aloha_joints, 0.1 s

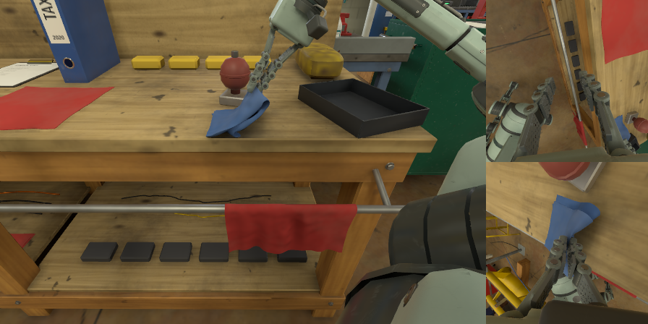R joints 130 91 -101 100 112 -93 57, 473 -442 945, 34 37 -86, -58 -64 -50, 3. L joints 134 26 -117 69 -50 80 -98, 651 103 1047, 24 -24 -94, 66 -67 35, 44. Torso joints 230. Camera 130 -62 1107, 58 -58 -58, -70 -71 0
[2.338, 0.450, -2.036, 1.205, -0.866, 1.396, -1.713, 0.38, 2.267, 1.583, -1.769, 1.739, 1.961, -1.626, 0.998, 0.02, 0.230]

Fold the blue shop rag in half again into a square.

[2.338, 0.450, -2.037, 1.206, -0.867, 1.396, -1.712, 0.38, 2.254, 1.710, -1.762, 1.747, 1.991, -1.599, 0.892, 0.00, 0.230]
